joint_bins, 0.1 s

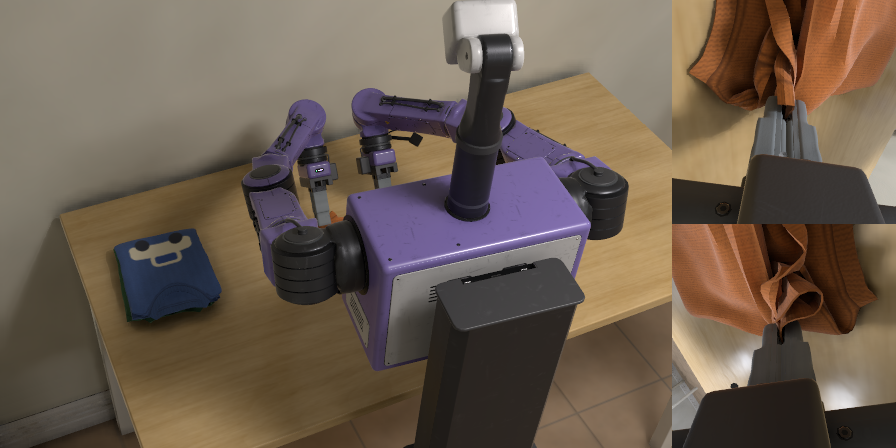R joints 78 -2 67 30 -11 -127 -14, 500 -65 51, -62 0 -78, 78 0 -62, 3. L joints 69 3 97 34 -32 -139 -3, 500 79 51, -62 0 -78, -78 0 62, 5. Torso joints 788. Base. Camera -873 536 1466, 67 -24 -70, -31 -95 3

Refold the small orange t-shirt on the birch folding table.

127 128 129 128 125 130 127 6 127 129 128 130 124 132 126 5 128 128 128 128
